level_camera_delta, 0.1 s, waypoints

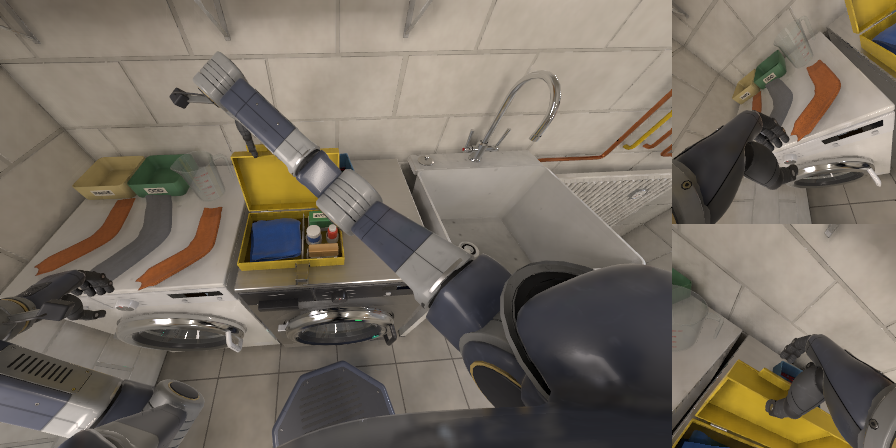R -219 343 564, -1 99 11, -6 -11 99, 69, tips 15 5 124, 24 89 125, 6 89 125, -10 40 66, -22 39 60. L -505 483 173, -3 100 8, 30 9 -95, 36, tips 15 -21 124, 21 -72 125, 4 -72 125, -12 -73 122, -28 -75 109. Base. Head -17 51. Camera 597, 0 78 62, 100 0 0

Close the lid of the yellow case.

R499500494498498500489t500508500i500492500m500492500r500500500l500500500 L500500500500500500499t500500499i500500500m500500500r500500500l499501501 B500500500 E499500
